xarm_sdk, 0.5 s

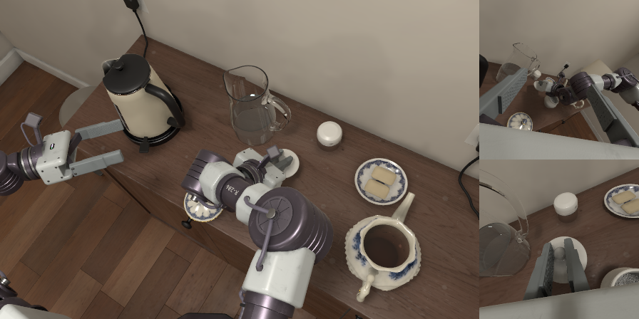R 649 5 88, 80 -15 -59, -19 -98 0, 18. L 429 250 317, 74 -67 -7, -58 -69 44, 104. Camera 275 -231 997, 31 33 -89, 52 -84 -13
right.set_servo_cartesian([648.8, 5.5, 87.5, -179.6, -54.1, -11.3])
right.set_gripper_position(150)
left.set_servo_cartesian([428.6, 250.1, 316.9, 99.1, -63.6, 39.9])
left.set_gripper_position(850)

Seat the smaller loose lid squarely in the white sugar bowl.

right.set_servo_cartesian([592.0, 1.3, 142.3, -180.5, -54.1, 8.8])
right.set_gripper_position(0)
left.set_servo_cartesian([428.5, 250.5, 316.8, 99.2, -63.7, 39.9])
